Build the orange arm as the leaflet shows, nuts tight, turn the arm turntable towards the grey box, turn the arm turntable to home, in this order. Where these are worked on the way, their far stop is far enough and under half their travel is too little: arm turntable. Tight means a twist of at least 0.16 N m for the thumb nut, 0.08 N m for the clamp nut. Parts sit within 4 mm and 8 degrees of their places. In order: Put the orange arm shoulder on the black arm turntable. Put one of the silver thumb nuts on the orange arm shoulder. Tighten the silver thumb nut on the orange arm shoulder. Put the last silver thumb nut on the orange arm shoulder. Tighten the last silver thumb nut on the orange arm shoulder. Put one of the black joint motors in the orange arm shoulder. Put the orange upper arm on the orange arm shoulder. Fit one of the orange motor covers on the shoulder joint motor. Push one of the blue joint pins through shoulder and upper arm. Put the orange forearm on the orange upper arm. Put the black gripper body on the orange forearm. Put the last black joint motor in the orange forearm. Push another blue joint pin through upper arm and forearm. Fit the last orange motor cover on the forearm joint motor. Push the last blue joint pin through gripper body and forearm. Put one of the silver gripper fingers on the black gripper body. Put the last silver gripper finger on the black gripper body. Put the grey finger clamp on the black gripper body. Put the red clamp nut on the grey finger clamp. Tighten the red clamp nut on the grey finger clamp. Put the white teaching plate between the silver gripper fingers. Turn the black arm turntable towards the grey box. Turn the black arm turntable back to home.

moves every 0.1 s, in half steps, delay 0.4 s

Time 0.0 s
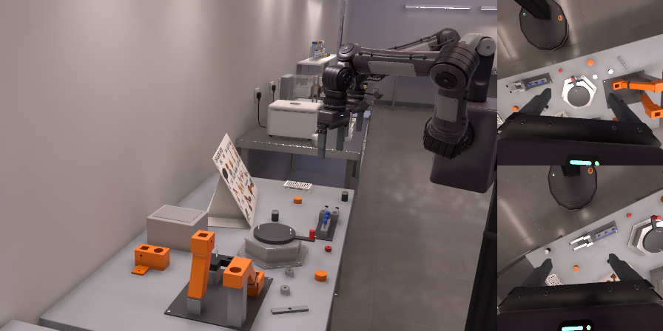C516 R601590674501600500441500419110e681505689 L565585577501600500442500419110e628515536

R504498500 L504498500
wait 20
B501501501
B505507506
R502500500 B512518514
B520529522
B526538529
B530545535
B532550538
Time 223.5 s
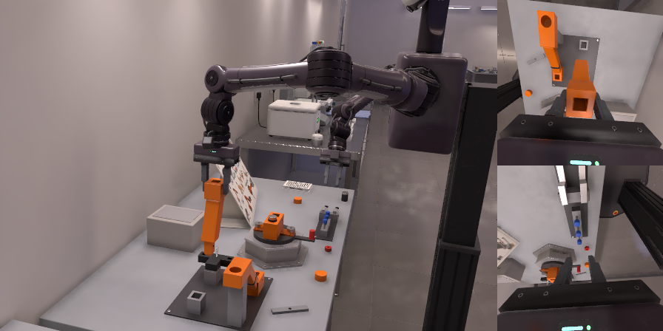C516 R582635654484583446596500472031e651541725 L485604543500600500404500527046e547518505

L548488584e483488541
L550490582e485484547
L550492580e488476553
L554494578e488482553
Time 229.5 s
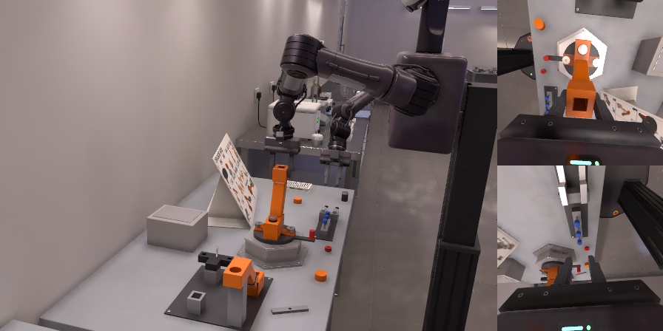C516 R582635654484583446596500472031e652541725 L532615612501600502404500527046e537513543

hold
hold
hold
hold
hold
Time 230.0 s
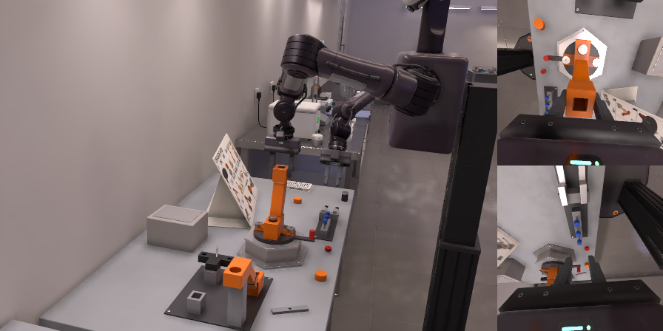C516 R582635654484583446596500472031e651541725 L532615612500600502404500527046e537514543

hold
hold
hold
L500498498
hold
L500498498500500500500
hold
L502500496500500502514
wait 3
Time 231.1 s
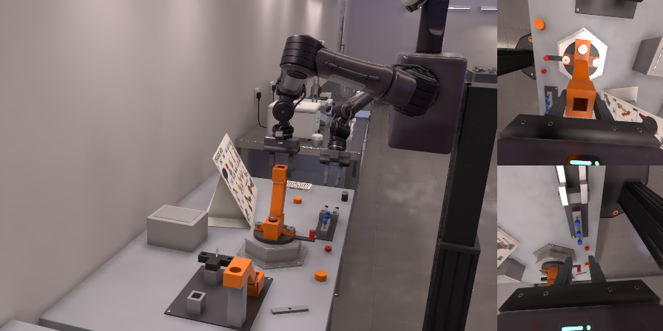C516 R582635654484583446596500472031e651541725 L532615613501600501404501527046e537514544

hold
hold
hold
hold
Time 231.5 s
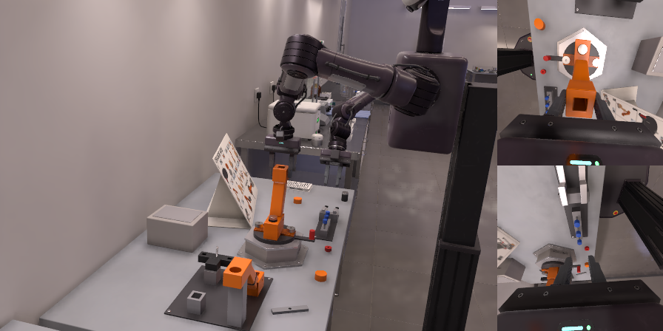C516 R582635654484583446596500472031e651541725 L532615612500600501404500527055e537514544

L502488496502500500500
L504474496
L504452494
L507438490
L521452463502500498500
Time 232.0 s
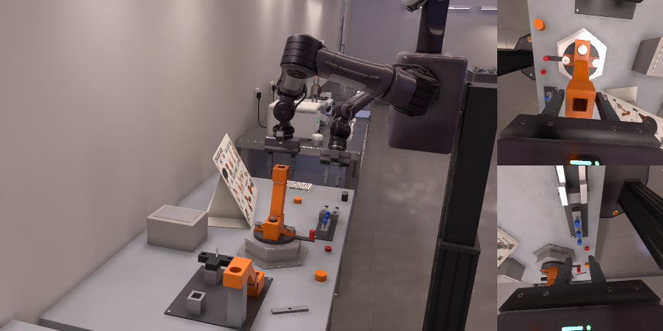C516 R582635654484583446596500472031e651541725 L532615612500600501404500527060e537513544

L533476432504500498503
L538494417e516498415
L541506411502500498500e520506417
L542512413502500498500e524516414
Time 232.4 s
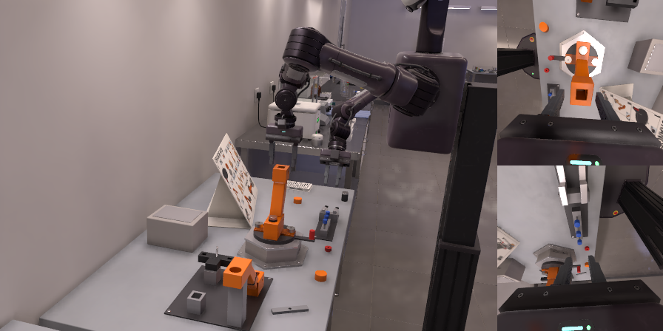C516 R582635654484583446596500472031e651541725 L533604611500600503404499527060e538509540

L542518417502500498503e528522414
L540530423504500498495e532530420
L537544429
L535560436502500498500
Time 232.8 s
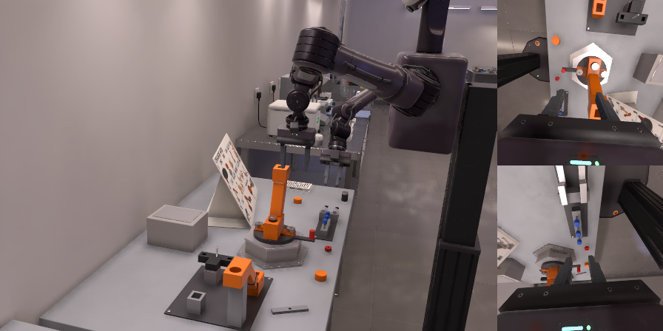C516 R582635654484583446596500472031e651541725 L542603593501600505404500527062e542509521

L532570446504500498504
L527578456e525568454
L525580462502500498500e525570462
L523582466504498498500e529556466
